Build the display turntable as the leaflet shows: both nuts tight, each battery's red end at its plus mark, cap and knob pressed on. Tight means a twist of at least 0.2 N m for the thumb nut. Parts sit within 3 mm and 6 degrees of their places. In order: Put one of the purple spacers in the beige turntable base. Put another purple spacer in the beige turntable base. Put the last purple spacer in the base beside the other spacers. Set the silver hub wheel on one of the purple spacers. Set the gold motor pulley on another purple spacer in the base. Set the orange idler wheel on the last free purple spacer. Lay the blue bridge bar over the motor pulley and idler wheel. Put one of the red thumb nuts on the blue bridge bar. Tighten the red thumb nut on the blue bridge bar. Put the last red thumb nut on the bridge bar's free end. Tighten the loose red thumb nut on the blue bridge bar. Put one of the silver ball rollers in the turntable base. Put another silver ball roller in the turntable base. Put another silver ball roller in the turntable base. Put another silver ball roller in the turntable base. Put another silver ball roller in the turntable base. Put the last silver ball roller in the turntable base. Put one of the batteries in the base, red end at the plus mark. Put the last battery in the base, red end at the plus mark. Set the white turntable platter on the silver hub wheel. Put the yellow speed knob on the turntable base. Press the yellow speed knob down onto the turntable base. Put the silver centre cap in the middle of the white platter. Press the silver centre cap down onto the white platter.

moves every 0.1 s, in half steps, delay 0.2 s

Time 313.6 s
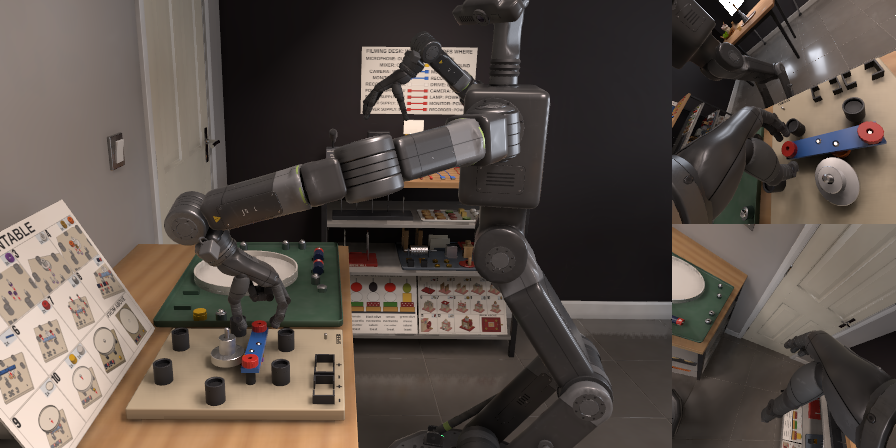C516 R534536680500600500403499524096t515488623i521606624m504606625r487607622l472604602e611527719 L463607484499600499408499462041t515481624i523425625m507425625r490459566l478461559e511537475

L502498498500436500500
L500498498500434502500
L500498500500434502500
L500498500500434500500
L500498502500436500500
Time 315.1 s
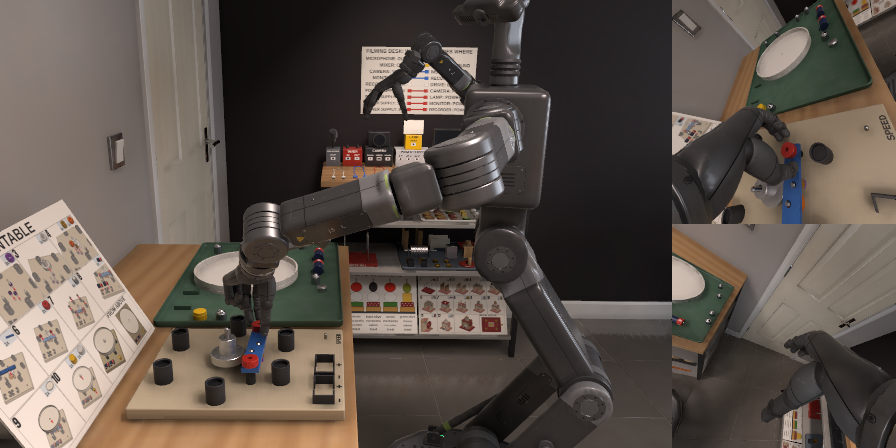C516 R534536680500600500403499524096t515488623i521606624m504606625r487607622l472604602e611527719 L464607483501600499553498415041t515481624i523425625m507425625r490459566l478461559e545532452

L500498502500434500500
L500498502500438500500
L498498502500440500500
L498498502500440500500e516502497
Re498500500 L498498502500440500500
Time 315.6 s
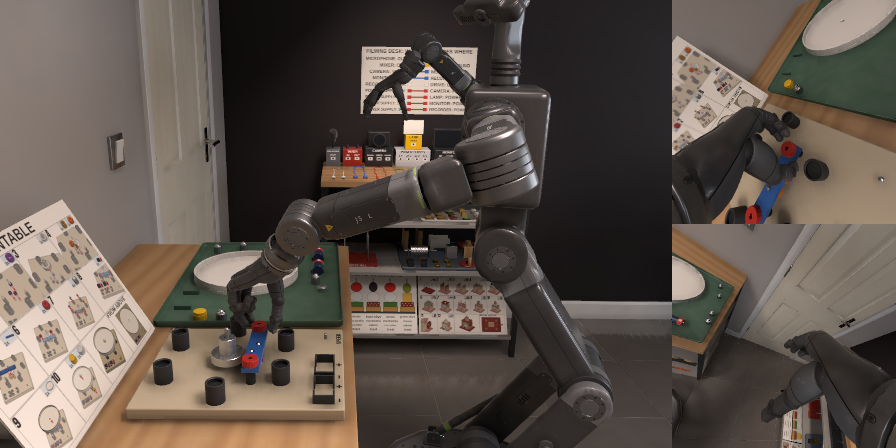C516 R534536680499600500403499524096t515488623i521606624m504606625r487607622l472604602e611527719 L465607483502600499590498457041t515481624i523425625m507425625r490459566l478461559e553529449

L500498500500438500500e502504500
Re504492499 L498498500500436500500
L498500500500434500500
L494496501500432502500
L496500501500434500500
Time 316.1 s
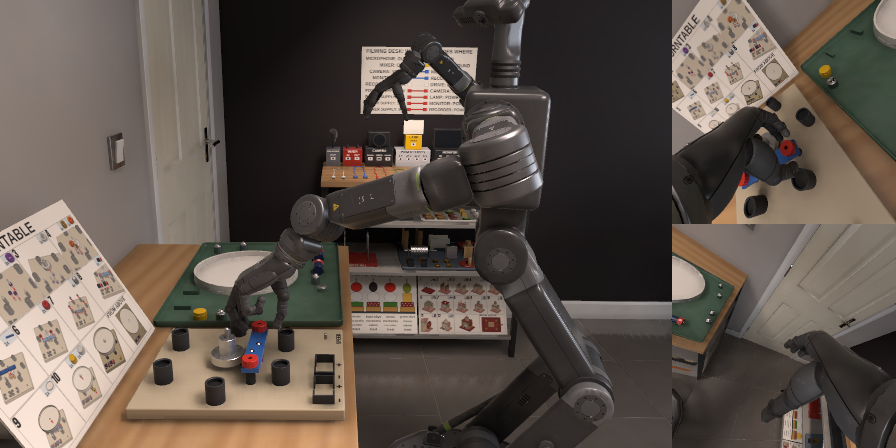C516 R534536680499600501403499524096t515488623i521606624m504606625r487607622l472604602e611527719 L465607483502600501599498511041t515481624i523425625m507425625r490459566l478461559e553530450

L498498500500434500500
L498498500498434500500
L498500500498434500500e448508518
Re498500500 L498500502500434498500
L498498502500434498500e444506525
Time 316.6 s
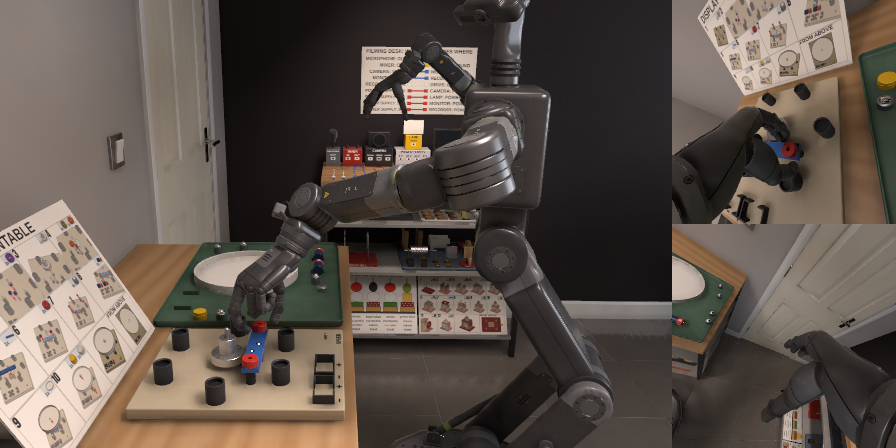C516 R534536680499600500403499524096t515488623i521606624m504606625r487607622l472604602e612527719 L465607483500600501576499564041t515481624i523425625m507425625r490459566l478461559e543533453

Re494508501 L500502502500434498500
L498498500500434500500e446502528
L500504500500436498500
L498496500500434500500
L500502502500436498500
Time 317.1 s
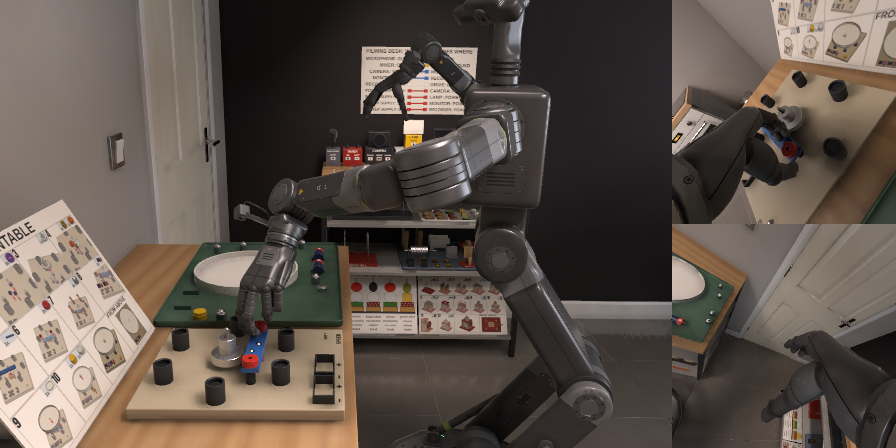C516 R534536680499600500403499524096t515488623i521606624m504606625r487607622l472604602e612526719 L465606484499600502528499596041t515481624i523425625m507425625r490459566l478461559e530534460

L500500502500434498500
L498500502500436500500e461506530
L498500500500436500500
L498498500500436500500
L500498500500436500500
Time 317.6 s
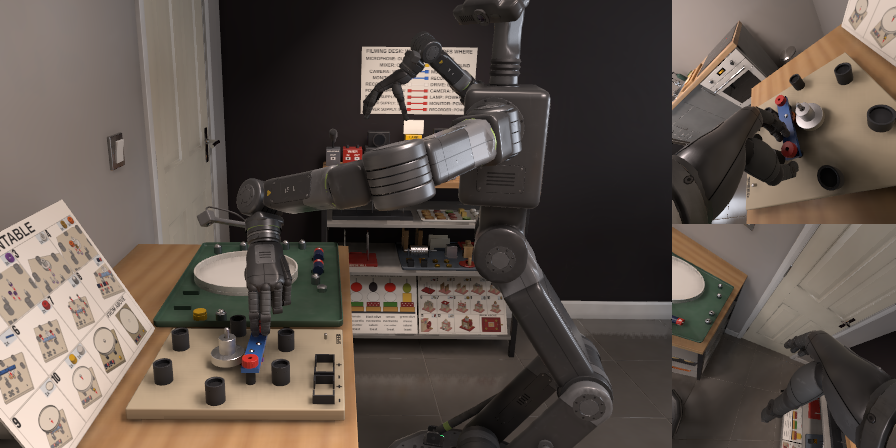C516 R534536680500600500403500524096t515488623i521606624m504606625r487607622l472604602e611527719 L464607484499600501469499595041t515481624i523425625m507425625r490459566l478461559e519537467

L502500500500434500500
L500500500500436500500
L500500502500446500500
L500500500500458498500
L500498500500474500500
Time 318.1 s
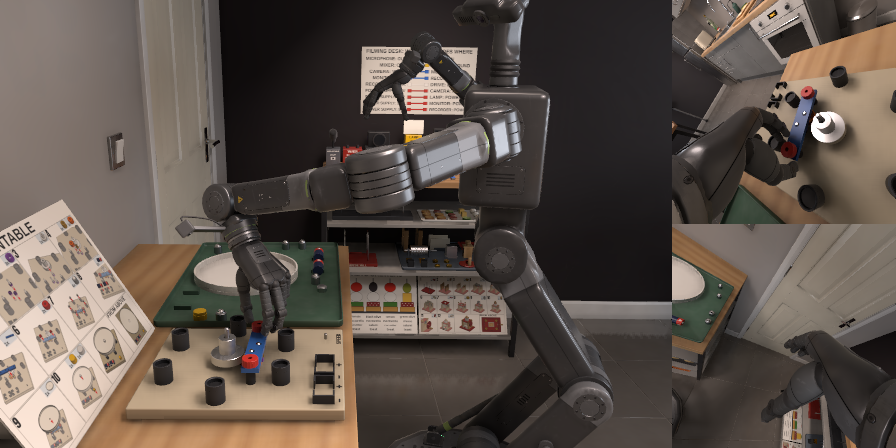C516 R534536680500600500403499524096t515488623i521606624m504606625r487607622l472604602e611527719 L464607484498600500423499564041t515481624i523425625m507425625r490459566l478461559e514540473

hold
hold
Lm500502500
Lt500496500i500504500m500506500
hold
Lt500496500i500504500m500506500
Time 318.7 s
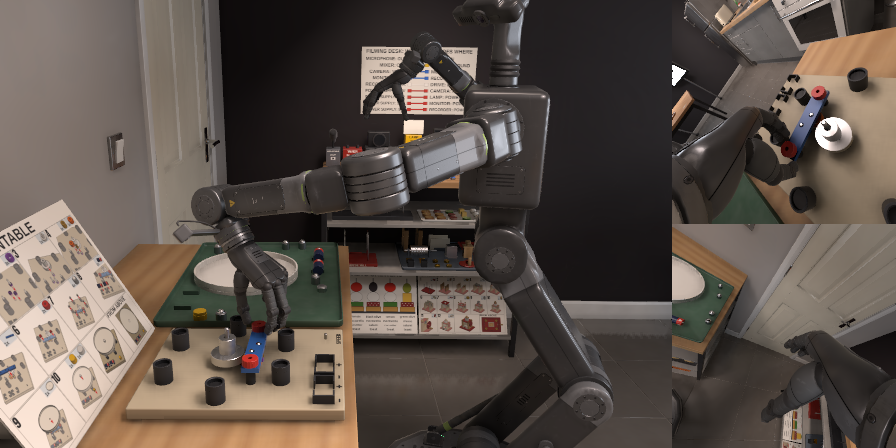C516 R534536680500600500403499524096t515488623i521606624m504606625r487607622l472604602e611527719 L464607484498600500416499555040t515481624i523426625m507426625r490459566l478461559e513541474

Lt500497500i500504500m500506500
Lt500497500i500504500m500506500
Lt500497500i500504500m500506499
Lt500497500i500504500m500501499
Lt500496500i500504500
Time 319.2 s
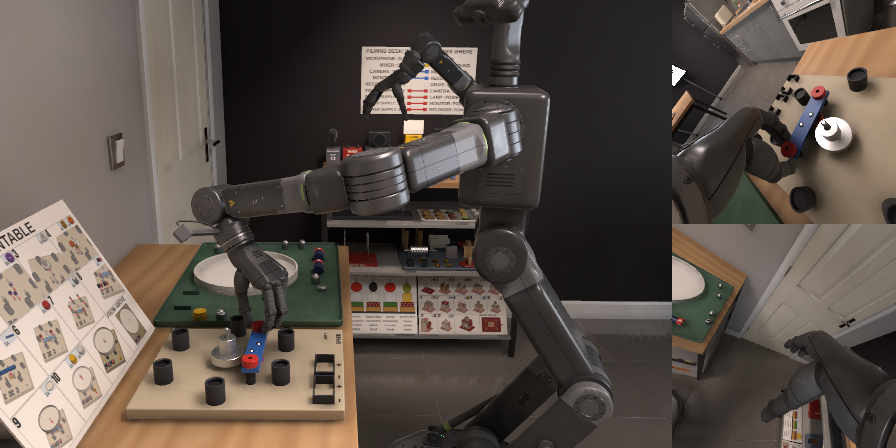C516 R534536680500600500403499524096t515488623i521606624m504606625r487607622l472604602e611527719 L464607484498600500416499555026t515475624i523433625m507436626r490459566l478461559e513541474

Li500504500
Lt499500500i500501500
Lt501490497i499505498m499506498r500500498l501500499
Lt502479493i499510496m499511496r500500497l501500497
Lt503473490i498513495m499513494
L500498500r500500497l501500497
